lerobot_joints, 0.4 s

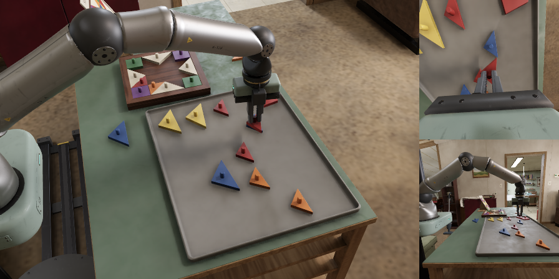R joints 7 56 19 62 -18 64 -67, 709 35 91, 0 0 -100, 98 -19 0, 11. Torso joints 484. Base. Camera 395 -687 800, 18 68 -71, 95 -29 -5
{"j1.pos": 6.7, "j2.pos": 55.9, "j3.pos": 19.4, "j4.pos": 62.4, "j5.pos": -17.7, "j6.pos": 64.1, "j7.pos": -66.9, "grip.pos": 10, "t1.pos": 484.2, "forward.pos": 0.0, "left.pos": 0.0, "turn_left.pos": 0.0}

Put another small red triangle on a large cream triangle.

{"j1.pos": 2.2, "j2.pos": 52.7, "j3.pos": 16.1, "j4.pos": 67.5, "j5.pos": -14.3, "j6.pos": 61.5, "j7.pos": -48.4, "grip.pos": 0, "t1.pos": 484.2, "forward.pos": 0.0, "left.pos": 0.0, "turn_left.pos": 0.0}
